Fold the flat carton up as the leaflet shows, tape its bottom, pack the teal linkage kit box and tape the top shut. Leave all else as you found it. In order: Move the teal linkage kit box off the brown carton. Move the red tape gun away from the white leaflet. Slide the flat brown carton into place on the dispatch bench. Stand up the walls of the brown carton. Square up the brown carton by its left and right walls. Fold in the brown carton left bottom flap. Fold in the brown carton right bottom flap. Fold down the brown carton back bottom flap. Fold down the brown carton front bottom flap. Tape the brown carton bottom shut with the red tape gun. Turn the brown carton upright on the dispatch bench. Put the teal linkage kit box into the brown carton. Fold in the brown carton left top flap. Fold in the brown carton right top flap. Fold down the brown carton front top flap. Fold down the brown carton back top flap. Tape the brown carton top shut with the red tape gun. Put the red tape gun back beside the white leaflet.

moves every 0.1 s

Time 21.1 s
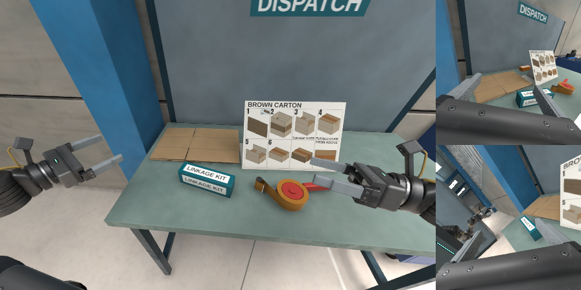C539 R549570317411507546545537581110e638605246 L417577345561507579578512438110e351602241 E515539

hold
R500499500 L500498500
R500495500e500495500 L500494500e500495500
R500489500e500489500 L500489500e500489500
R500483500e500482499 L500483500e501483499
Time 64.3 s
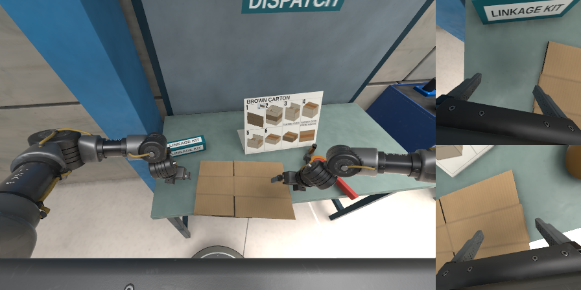C551 R571672333487594532599515494110e634576296 L448674341500595531600502494110e390589318 E500552

hold
hold
hold
R500500500
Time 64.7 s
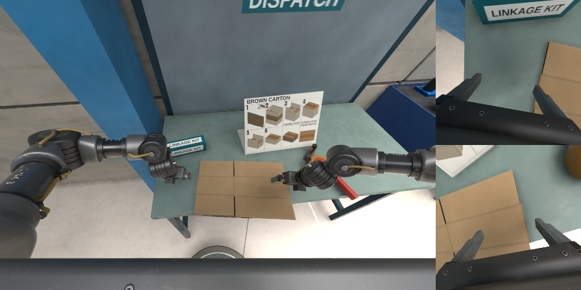C552 R571672333487594532599515494110e634576295 L448674341500595531600502494110e390589317 E500552

hold
R500503499 L501503499
R498512501 L502512499
R496521502 L504521499500499500500
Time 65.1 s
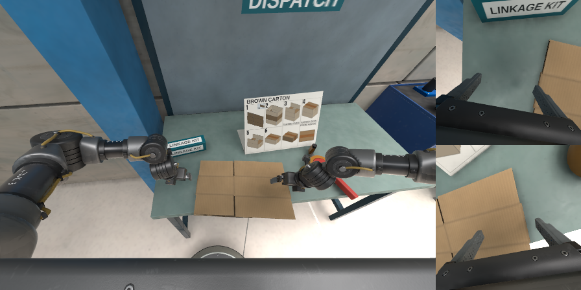C551 R571675334487594532599515494110e634577296 L449676341500595531600502494110e390590317 E500552

R496527503500499500500 L505526498
R495526502 L506525498
R492519501 L508519497
R489511501 L510512498
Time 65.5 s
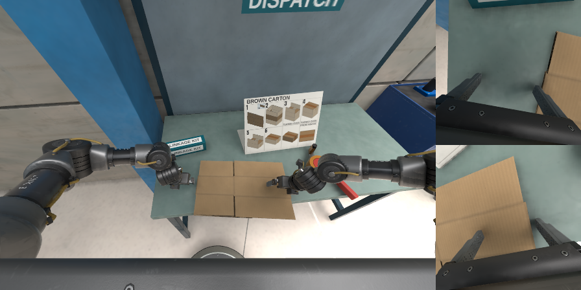C552 R568683334487594531599515495110e630584297 L451685340499595531600502495110e393596315 E500552

R488504501 L511505499
R491501501 L509502500
L505500500
R497500500
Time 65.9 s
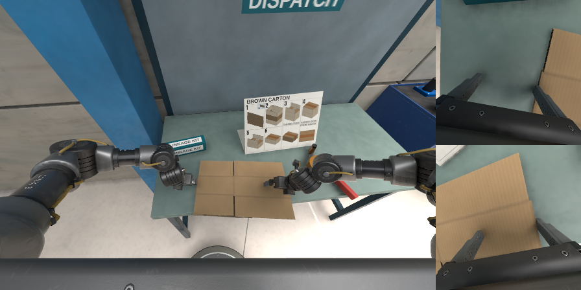C551 R566684334488594532599514495110e628585299 L454686340499595531600503495109e396598316 E500552

hold
hold
R497492500
R496483500
R494472501 L501500500
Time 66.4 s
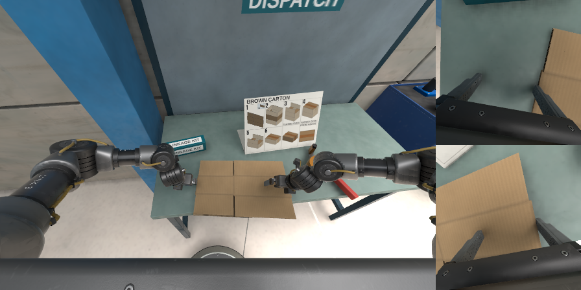C552 R566680334488594532599514495110e628584299 L454686340499595531600503495109e396598315 E500552

R492466501e502480507 L500500500
R487461501e498477512 L500500500
R482458501e493475517 L500500500
R476457501
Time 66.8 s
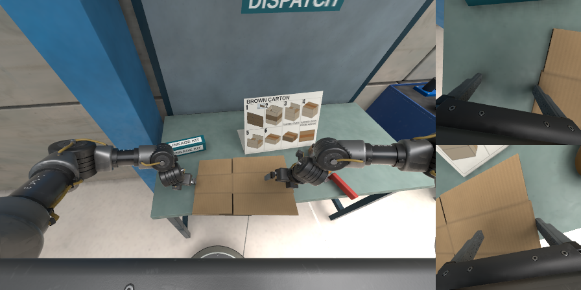C551 R563666335489594532599513495110e628576303 L452686340498595531600503495108e395598315 E500552

R471459502
R464462502
R457465503 L506501499
R449469502 L508501499
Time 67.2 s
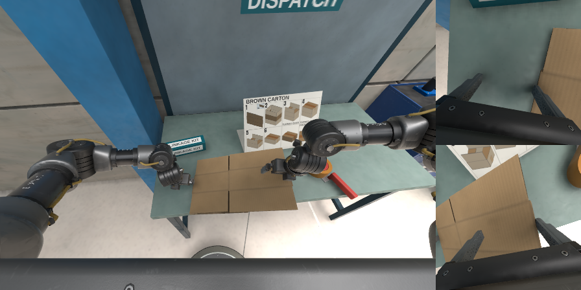C551 R555651336493594532599509494110e618565314 L450686341496595532600505496106e393597316 E500552

R441475503
R446483503e460488526
R455486502e460486523 L501500501
R460491500e457482522 L500499501
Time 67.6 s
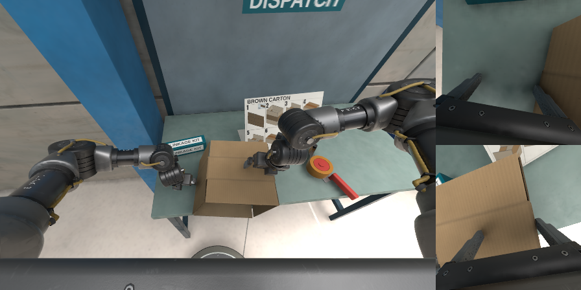C552 R535644336488594532599514495110e602559325 L453686340499595531600503495110e395598315 E500552

R464496501e459485518 L498499501
R472500501e469491513 L488496501
R479502500 L478494502
R484503500 L468491502
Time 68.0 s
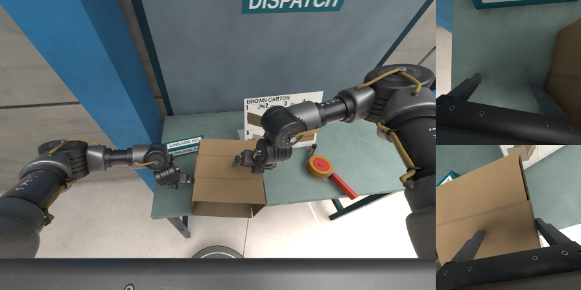C551 R525642336487594532599516495110e590554330 L448685340499595531600502495110e391596314 E500552

R482504500 L463490502
R474506501 L459486502
R465509501 L457482503
R460513502 L456479503
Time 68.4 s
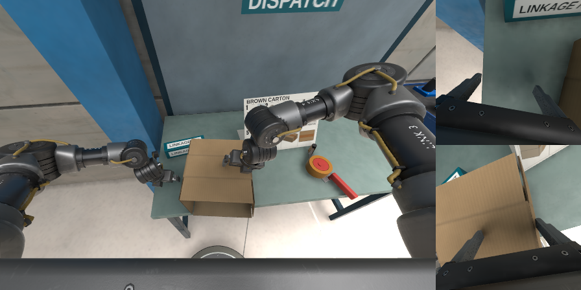C551 R514643337486594532599516495110e579555333 L432679341499595531600502495110e377590309 E500552

R460517502 L456478503
R464522502 L457479503
R469524502 L458479503
R475523501e472517500 L464481502e474478481
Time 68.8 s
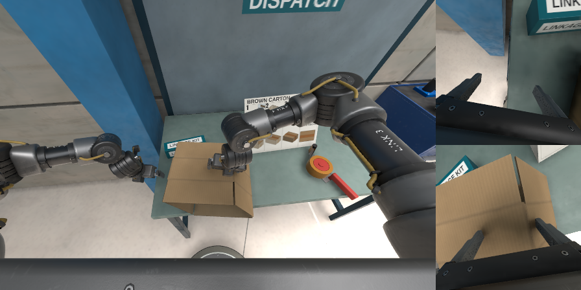C551 R500650337487594531599516495110e564561334 L415670342500595531600502495110e364582300 E500552

R482520501e478513499 L472485502
R490512501 L487492501499500496500
L499497500498500490500
L507499499497501485500
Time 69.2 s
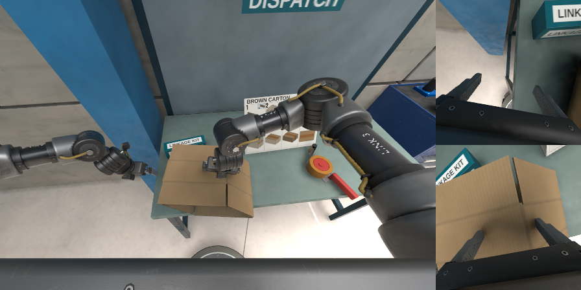C552 R496654338487594531599515495110e558564334 L411667342507595529600494495110e357577294 E500552

L510499499497502481500
L510499499497502479500
L510498499497502478500
L510497499497502478500
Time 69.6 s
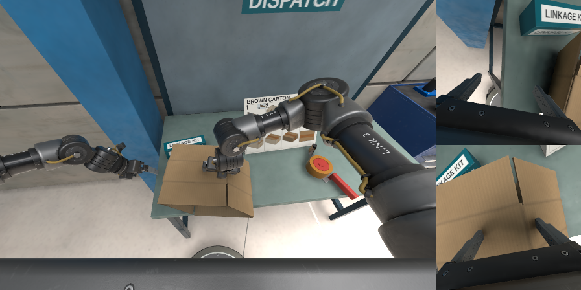C552 R496654338487594532599515495110e558564334 L415667341534591525594467493110e352577286 E500552

L510497499497503479500
L510498498497503479500
L510497498497502478500
L510497498497502478500
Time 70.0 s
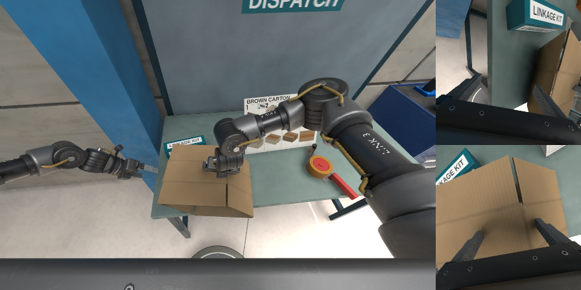C552 R496654338487594532599516495110e558564334 L418665341559578520581442492110e349579281 E500552

L510496498497502479500
L509496499497502479500
L509495499497502479500
L509496499497502479500
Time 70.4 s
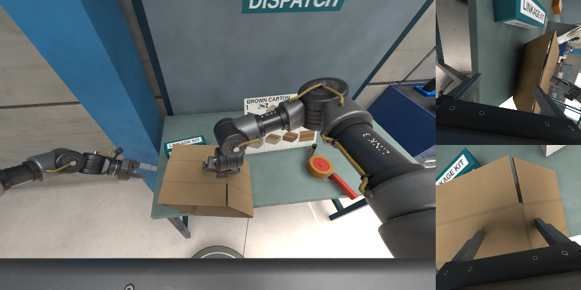C552 R496654338487594532599516495110e558564334 L421664340577562516564423493110e350583279 E500552

L509496498497502479500
L508495499497502478500
L508494499497502478500
L507495499496502479500
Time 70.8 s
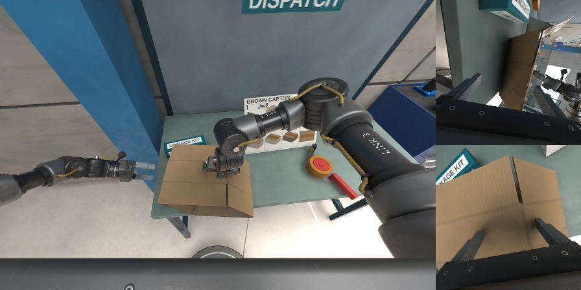C552 R496654338487594532599516495110e558564334 L425662340593535511536407495110e354590280 E500552

L507495499496502479500
L507495498497502479500
L507494499497502479500
L505495499497502483500
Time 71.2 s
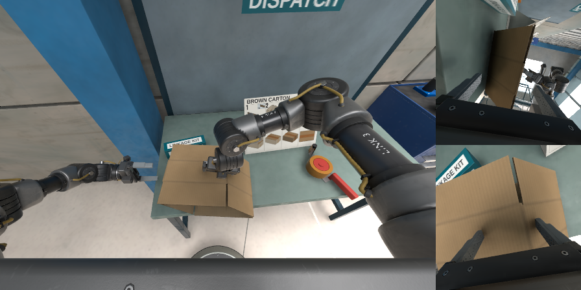C552 R496654338487594532599516495110e558564334 L427660340599509507509400499110e360600282 E500552

L504496500498502487500
L502498499499501493500
L501499500500500497500
hold
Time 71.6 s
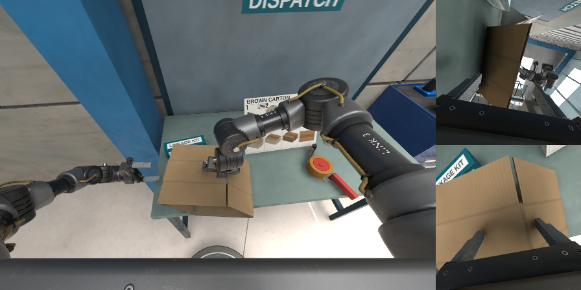C552 R496654338487594532599516495110e558564334 L428659339600500506500400500110e363604283 E500552

hold
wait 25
R502499500
R510492499
R520483499
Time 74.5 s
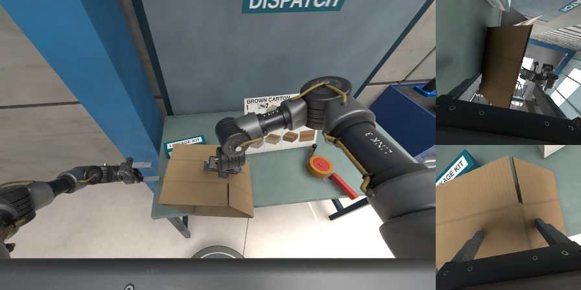C552 R499652337487594532599515495110e560563334 L428659339600500506500400500110e364604283 E500552

R528477499
R532477499e528473500
R534479498e528468499
R534483498e530474497
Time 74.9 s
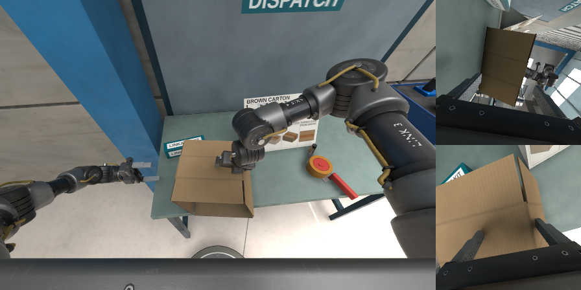C552 R511643337487594532599515495110e570554334 L428659339600500506500400500110e363604283 E500552

R531489498e531484495
R528494499
R525497499
R523499499 L503501500
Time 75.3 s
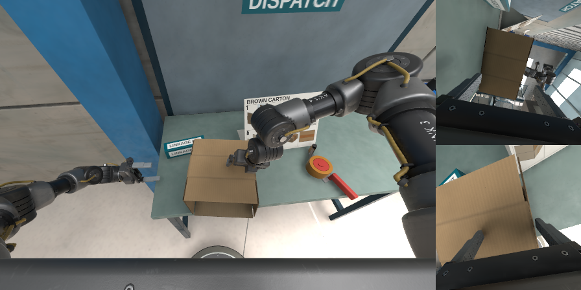C552 R521641336487594532599515495110e581550332 L428659339600500506500400500110e364604283 E500552

R520499499 L512502499
R518500499 L524505499
R516501499 L537508498
R515501499 L547509498
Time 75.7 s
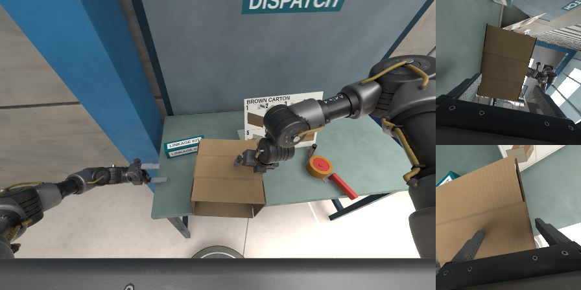C552 R528641336487594532599515495110e590550330 L438662339600500506500400500110e366607283 E500552

R515501499 L549509497
R517500499 L548507497
R520496499 L542505498
R524492499500500502500 L538502498
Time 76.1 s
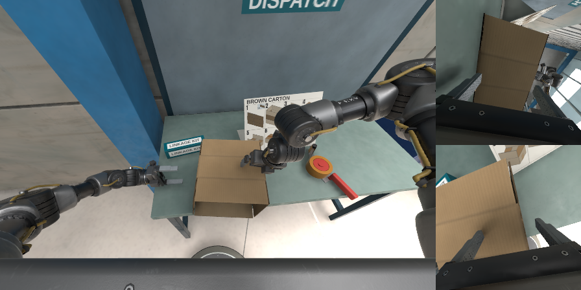C552 R535641336487594532599515495110e597550327 L456664338600500505500400500110e372613284 E500552

R533493498500499508500 L532501498
R542498496499498514500 L526499498
R548501495498498519500 L517499498
R550501496499497522500
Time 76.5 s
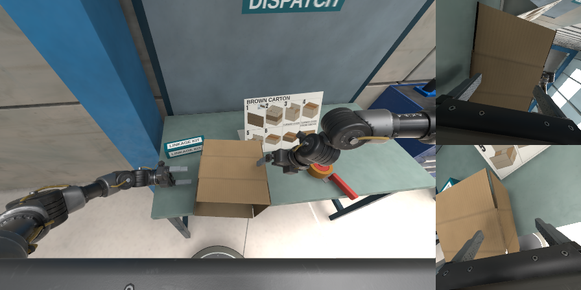C552 R550640334469590529594534497110e625556308 L464664337600500506500400500110e375616285 E500552

R549501496499497522500
R545501497500497522500
R534503498500498522500
R525508499499498523500
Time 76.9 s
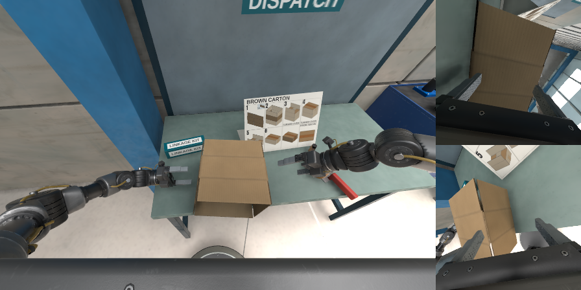C551 R566641334443578527580559500110e648562278 L465664338600500506500400500110e376616285 E500552

R511512499499497522500
R501516500499497522500
R493517500499498522500
R491517500499498522500
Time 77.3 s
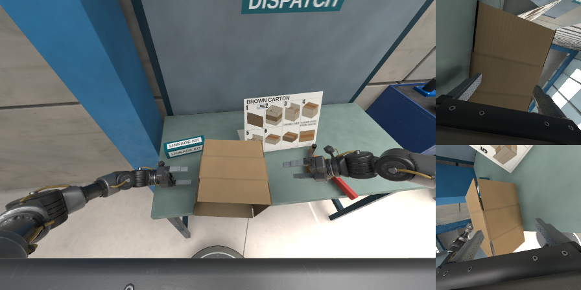C552 R566647333422558523560580501110e649568272 L464664337600500506500400500110e375616285 E500552

R490517499499498522500
R490517500499497521500 L500500500
R491517500499498521500
R492517500499498522500
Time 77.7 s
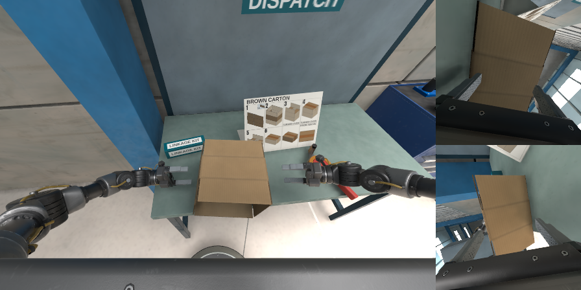C552 R563653333408533519534594501110e645579276 L464664337600500506500400500110e375616285 E500552

R492517500499498522500
R491517500499497522500
R487517500499498520500
R483518499499498517500
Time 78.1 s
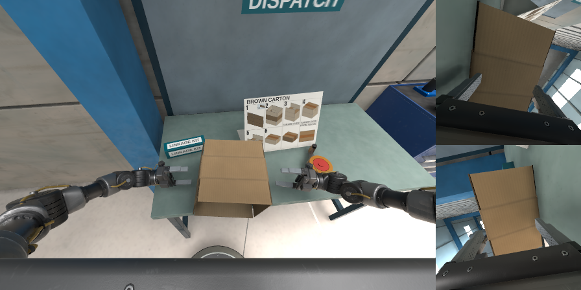C552 R559660333401507516507600501110e636596278 L464664337600500506500400500110e375616285 E500552

R477517500499499511500
R475514501
R483508501
R493503500
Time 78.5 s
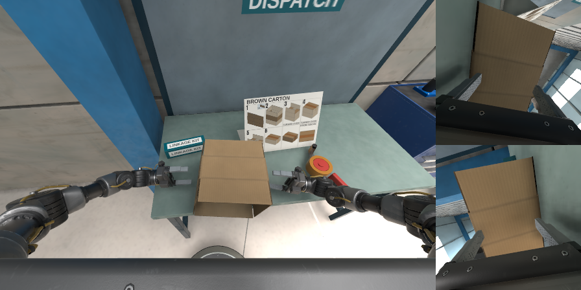C552 R552664333401500515500600500110e629607279 L464664337600500506500400500110e376616285 E500552

hold
hold
hold
hold
hold
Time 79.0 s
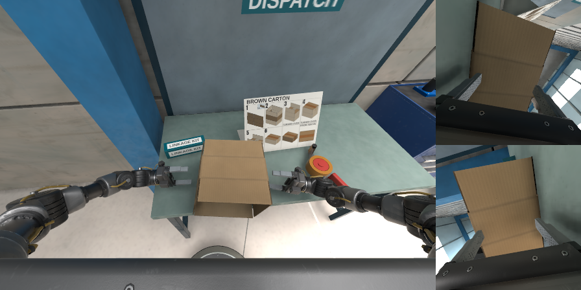C552 R552664333401500515500600500110e629607279 L464664337600500506500400500110e375616285 E500552

R499499501 L499500500
hold
hold
hold
R491500501 L503500500
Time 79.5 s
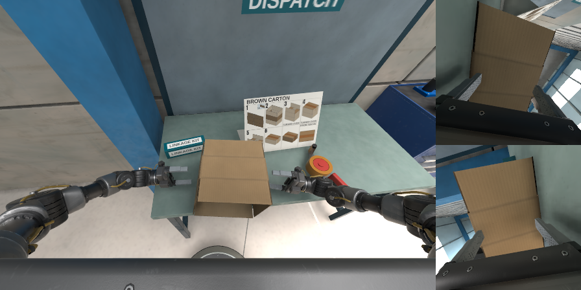C552 R551664334401500515500600500110e629607279 L464664338600500506500400500110e375616285 E500552

R481500501 L507500500
R474500502 L510500500
R474500502 L510500500
R475501502 L508500500
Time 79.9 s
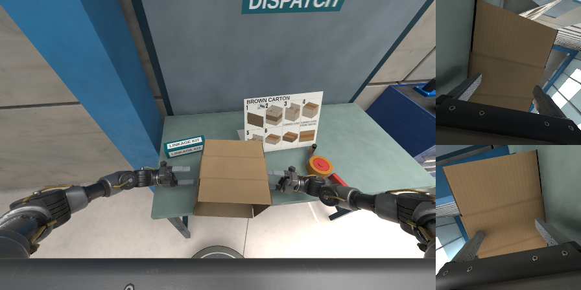C552 R544664334401500515500600500110e626608281 L467665338600500506500400500110e377617285 E500552

R476501500 L506500500
R481500500e494502508 L505500500
R486500500 L505500499
R492500501
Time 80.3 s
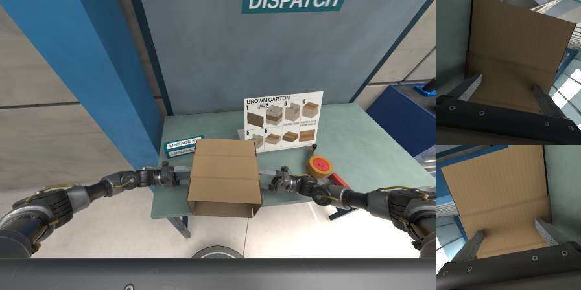C552 R536664335401500515500600500110e624609284 L469664338600500506500400500110e377617286 E500552

hold
hold
hold
R495495500497500500500 L505495499497500500500
R495489500494500500500 L505490499493500500500
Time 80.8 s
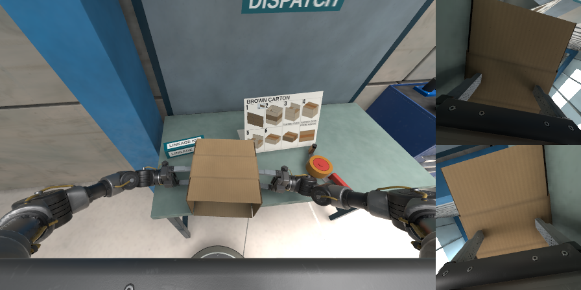C552 R536664335401500515500600499110e624609284 L469664338600500506500400501110e377617285 E500552

R495483500491500501500 L505484499490500500500
R495480500489500501500 L505480499488500501500
R496477500486500501500 L505477500486500501500
R496475501484500501500 L505475500484501500500
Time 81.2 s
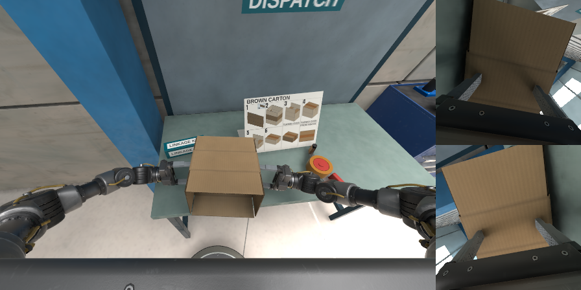C552 R536657335401502515499599484110e628604284 L469657338600502506501401516110e373614284 E500552

R496476501482500501500 L506476501481501500500
R496478502481500501500 L506478502480501501500
R496481502480501501500 L506481503480501501500
R497483501480501501500 L506483502480501501500
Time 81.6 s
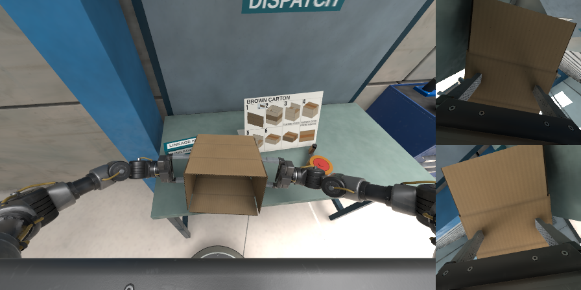C552 R536650335401504515498593463110e632599282 L469650339600504505502407537110e371612284 E500552

R497485502480500501500 L506485503480501501500
R497487503480500502500 L507486503480501501500
R497489503480500502500 L506489504479501501500
R497490503479501501500 L507490504479501501500
